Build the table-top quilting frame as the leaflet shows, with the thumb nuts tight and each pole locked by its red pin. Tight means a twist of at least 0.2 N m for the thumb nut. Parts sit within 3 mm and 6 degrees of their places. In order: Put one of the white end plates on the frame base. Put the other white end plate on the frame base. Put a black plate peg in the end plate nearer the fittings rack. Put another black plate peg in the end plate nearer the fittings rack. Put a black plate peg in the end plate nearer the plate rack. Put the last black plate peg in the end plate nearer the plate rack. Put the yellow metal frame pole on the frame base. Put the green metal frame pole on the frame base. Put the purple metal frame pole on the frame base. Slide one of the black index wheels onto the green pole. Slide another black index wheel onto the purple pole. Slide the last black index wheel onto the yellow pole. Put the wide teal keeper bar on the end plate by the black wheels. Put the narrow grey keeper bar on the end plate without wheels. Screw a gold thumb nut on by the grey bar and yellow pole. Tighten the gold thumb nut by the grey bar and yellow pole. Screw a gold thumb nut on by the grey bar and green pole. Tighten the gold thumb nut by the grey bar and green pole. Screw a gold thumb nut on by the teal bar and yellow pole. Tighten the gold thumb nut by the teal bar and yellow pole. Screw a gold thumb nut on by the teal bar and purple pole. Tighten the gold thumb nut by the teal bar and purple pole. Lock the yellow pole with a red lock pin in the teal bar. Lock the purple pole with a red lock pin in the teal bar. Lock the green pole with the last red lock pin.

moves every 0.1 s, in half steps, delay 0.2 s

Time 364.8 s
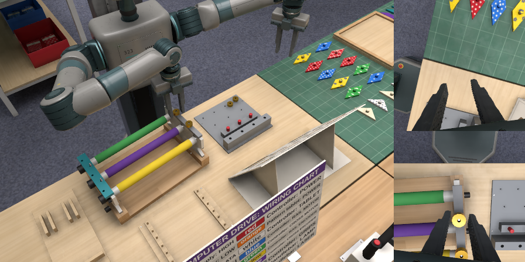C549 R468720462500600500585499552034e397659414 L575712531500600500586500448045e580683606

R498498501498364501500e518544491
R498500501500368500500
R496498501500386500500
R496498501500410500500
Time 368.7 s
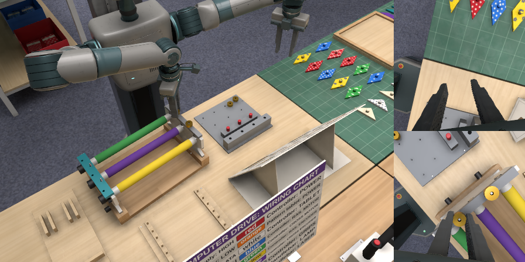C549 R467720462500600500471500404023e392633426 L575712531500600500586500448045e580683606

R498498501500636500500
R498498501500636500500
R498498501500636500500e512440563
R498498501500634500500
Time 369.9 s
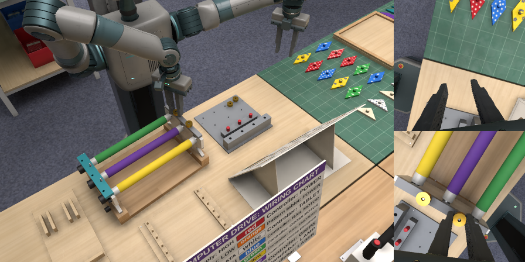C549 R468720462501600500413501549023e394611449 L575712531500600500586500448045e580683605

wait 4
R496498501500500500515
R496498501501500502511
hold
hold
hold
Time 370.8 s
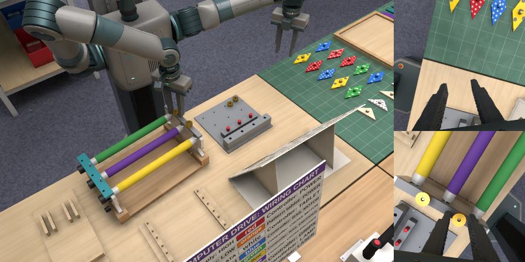C549 R467720462500600500413500549034e394611449 L575712531500600500586500448045e580683606

hold
R496498501499478498500
R496498501499452498500
R496498501499418498500
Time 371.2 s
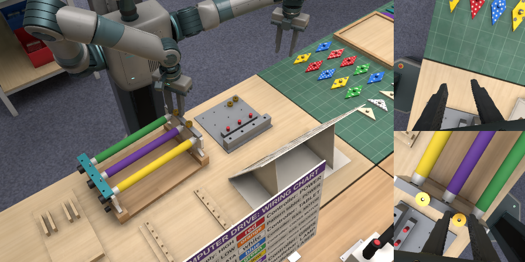C549 R467720462500600500413500549034e394611449 L575712531500600500586500448045e580683606

R496498499500392500500
R496500499500374500500
R498500501500366500500e497560439
R498500501500364500500
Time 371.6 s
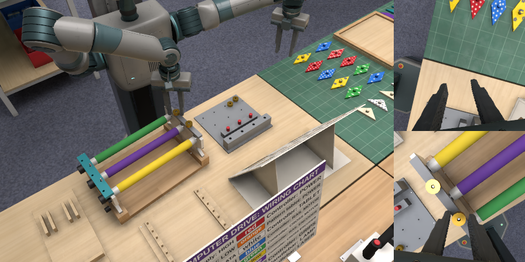C549 R467720462500600500400500503034e393616442 L575712531500600500586500448045e580683606

R498498501500364500500
R498498501500364500500
R498498501500364500500e504560453
R498500501500364500500
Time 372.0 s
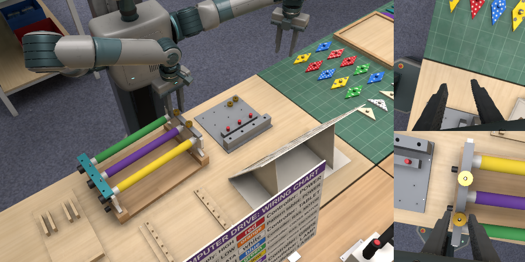C549 R467720462500600500427500432034e392626432 L575712531500600500586500448045e580683606

R496498501499364498500
R496500501500364500500e507558463
R496498501500364500500
R498500501500364500500
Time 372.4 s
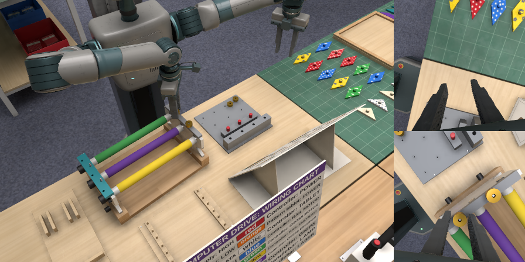C549 R467720462500600500496500400034e393636425 L575712531500600500586500448045e580683606

R498500501500364500500e511556470
R498500499500364500500
R496500501500364500500
R498500501500364500500e513552480
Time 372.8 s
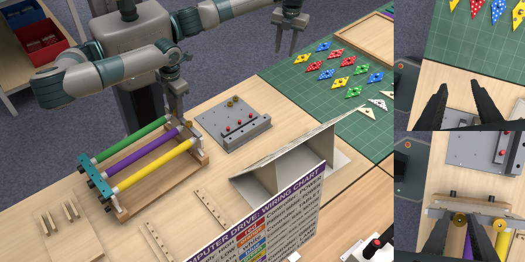C549 R467720462500600500568500427034e394645420 L575712531500600500586500448045e580683606

R498500501500364500500
R498498501500364500500
R497498503500364500500e517548485
R497498503500364500500
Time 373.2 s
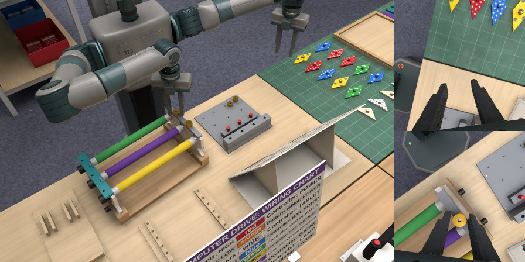C549 R467720462500600500600500496034e395654416 L575712531500600500586500448045e580683606

R496498501498364501500
R496500501498364501500e518546489
R498500501500364500500
R498500501500364500500
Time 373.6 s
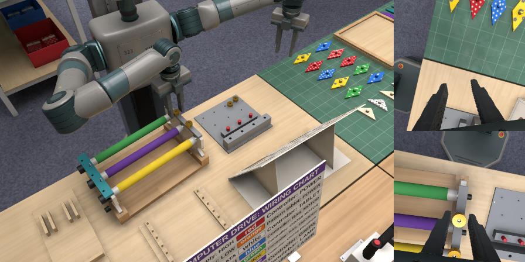C549 R467720462500600500574500568034e398662413 L575712531500600500586500448045e580683605

R498498501500366500500e519544493
R496500501500386500500
R496498501500410500500
R496500501500444500500
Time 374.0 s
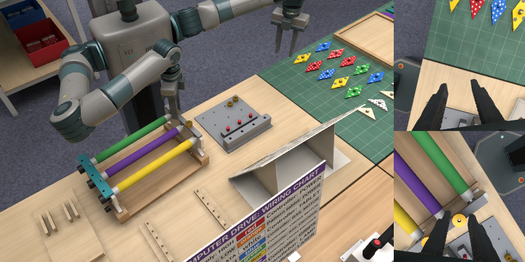C549 R467720462500600500505500600034e401670412 L575712531500600500586500448045e580683605

hold
hold
hold
hold
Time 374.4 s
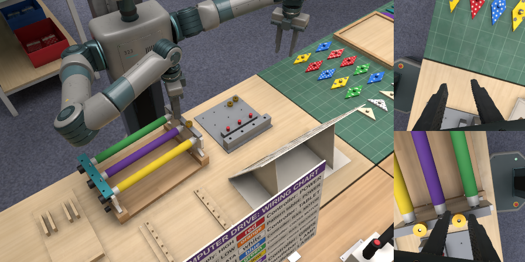C549 R467720462500600501473499596034e402673411 L575712531500600500586500448045e580683606

R496498501498500499466
hold
hold
R498498501500500500500
hold
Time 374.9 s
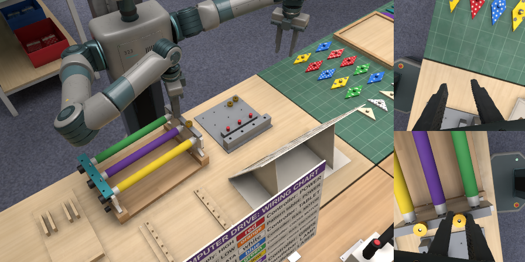C549 R467720462500600500473500596023e402673411 L575712531500600500586500448045e580683606

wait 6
R498498501500522500500
R498498501500548500500e494482502
R498498501500584500500
R499498502500610500500
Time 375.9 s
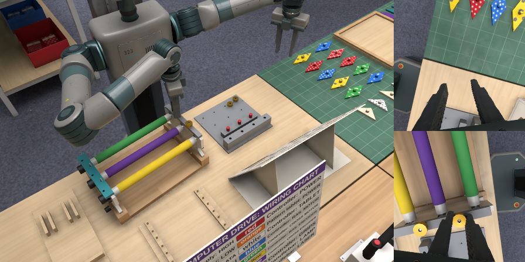C549 R467720462500600500475500597023e402673411 L575712531500600500586500448045e580683605

R499498502500628500500e487458507
R499498502500634500500
R499498502502636499500
R499498502502638499500e487454512
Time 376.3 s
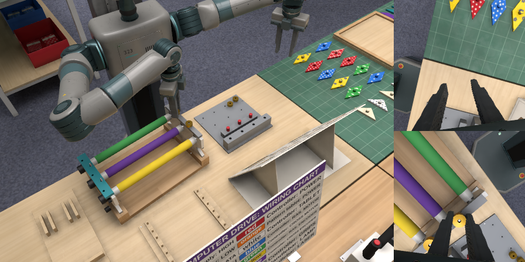C549 R467720462500600500530500595023e401668412 L575712531500600500586500448045e580683606

R499498502502638499500
R499496502502638499500
R501498502501638498500e488454516
R501498502499638498500
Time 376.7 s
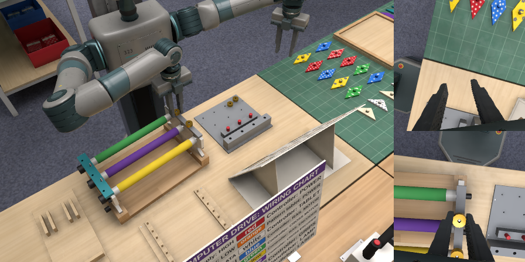C549 R468721462500600500589501546023e398659414 L575712531500600500586500448045e580683606

R501498502499638498500
R500498500500638500500e489450521
R500498500501638498500
R500498500501638498500
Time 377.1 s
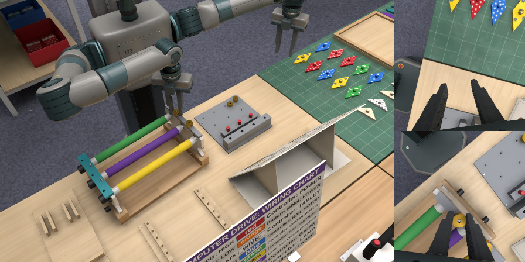C549 R468721462500600499595500469023e396651417 L575712531500600500586500448045e580683606

R498498499501638498500e490450525
R498498499500638500500
R498498499500638500500
R499498498500638500500e497446536
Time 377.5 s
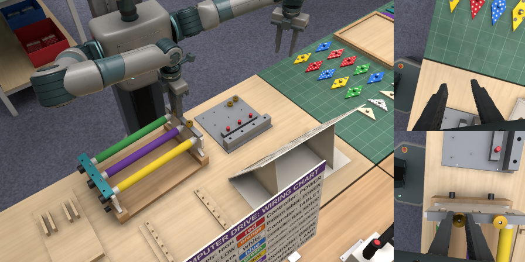C549 R468721462500600500545500411023e394643421 L575712531500600500586500448045e580683606

R498498499500638500500
R498498499502636499500
R498498499502618499500e499450535
R498498499500592500500
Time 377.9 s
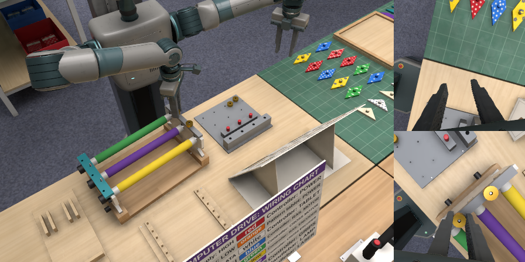C549 R468721462500600500468500405023e393634426 L575712531500600500586500448045e580683606

R498498499500558500500
hold
hold
hold
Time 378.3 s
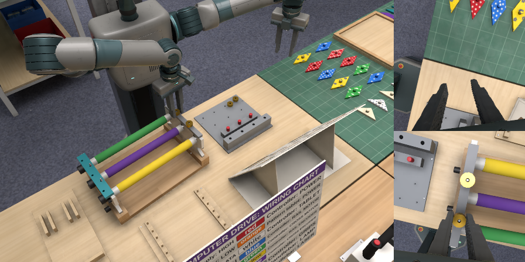C549 R468721462500600500422500438023e393626432 L575712531500600500586500448045e580683606

hold
R499496498500520500500
R499496498500540500500
R499496498500554500500
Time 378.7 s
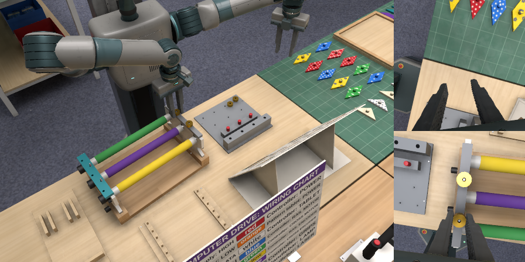C549 R468721462500600500419500441023e393626432 L575712531500600500586500448045e580683606

R499498498500556500500
R500498500498542501500
hold
hold
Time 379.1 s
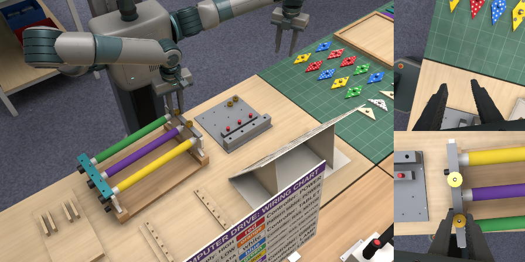C549 R468721462500600501407500463023e393623435 L575712531500600500586500448045e580683606

hold
hold
R498498499499520498500
R498498499499540498500
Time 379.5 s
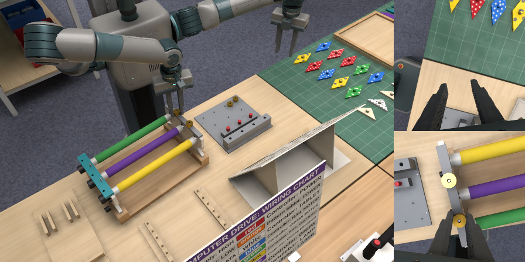C549 R468721462499600500404500473023e393622436 L575712531500600500586500448045e580683606

R498496499499554498500
R498496499500556500500
R498496501500542500500
hold
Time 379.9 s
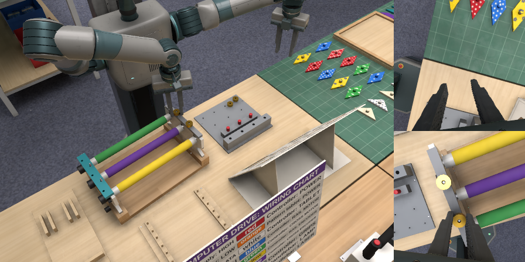C549 R468721462500600500401500489023e393620438 L575712531500600500586500448045e580683606

hold
hold
hold
R498496501500502500514
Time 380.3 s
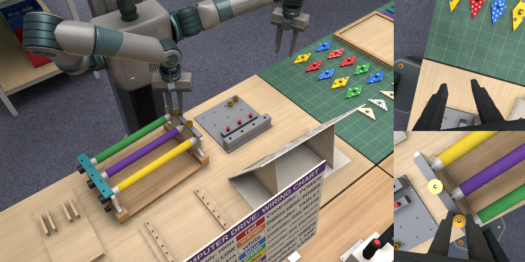C549 R468721462500600500400500506023e393618440 L575712531500600500586500448045e580683606

R498496501500502500512
hold
hold
hold
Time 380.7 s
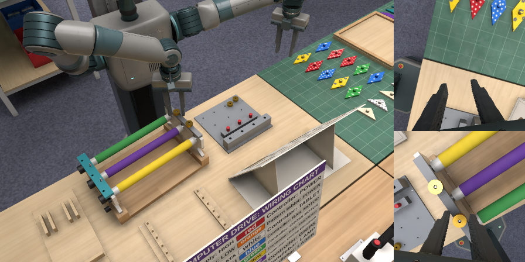C549 R468720462500600500400500507035e393617440 L575712531500600500586500448045e580683606

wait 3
R496500501
hold
hold
R496488501500494500500
R496478501500488500500
R499468502499482498500
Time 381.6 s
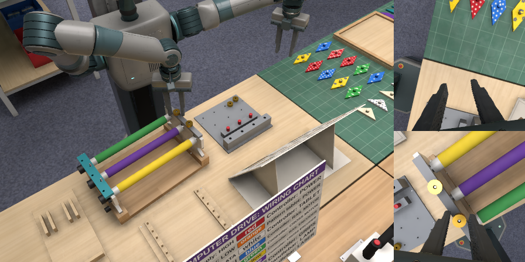C549 R468720462500600500400500508035e393617440 L575712531500600500586500448045e580683606

R501464504499478498500
R509468510500474500500
R517478516500472500500
R532490529500466500500
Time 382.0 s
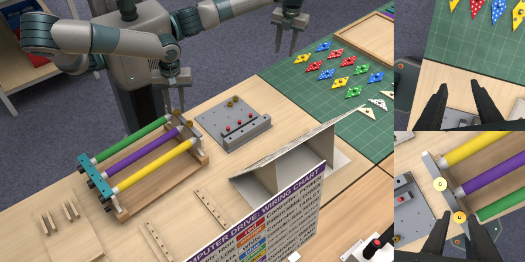C549 R468716462501600500400501497035e391617440 L575712531500600500586500448045e580683606

R545500538500460500500e557512506
R553506546500454500500
R556508549500452500500
R557508551500452500500
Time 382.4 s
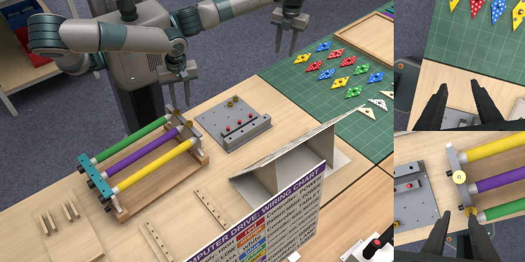C549 R474714466500600500403500477035e396618440 L575712531500600500586500448045e580683606

R559508551499452498500
R558510549499452498500
R560508548501452498500
R556512549502452499500
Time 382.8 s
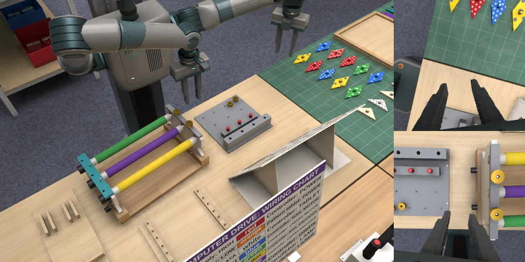C549 R484716475500600500413500451035e408621442 L575712531500600500586500448045e580683605

R554516548500452500500
R550522549499452498500
R547526548499452498500
R547528546501452498500
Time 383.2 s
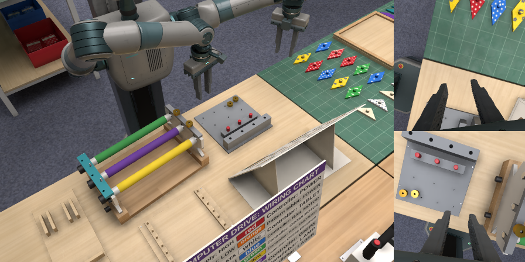C549 R494718483499600500430500429035e420626444 L575712531500600500586500448045e580683605

R546530544500452500500
R545530544500452500500
R545530546499452498500
R543530547501452498500
